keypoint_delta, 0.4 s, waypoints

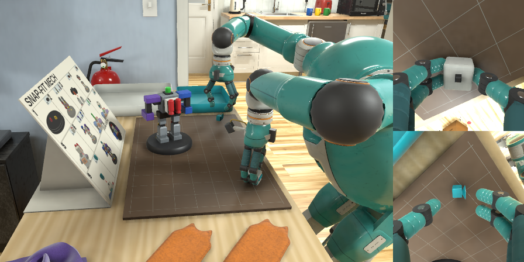R 90 401 1143, 0 100 0, 86 0 -50, 44, tips 0 -31 146, 12 30 146, -12 30 146. L 150 442 728, -1 100 0, 46 0 89, 28, tips 0 23 145, 12 -22 146, -12 -22 147. Base. Camera 1302, 0 41 91, 100 -1 0

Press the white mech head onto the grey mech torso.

R500500500496500502504500498t500500500i500500500m500500500 L499490500493501488508501513t500470485i500525490m500525490
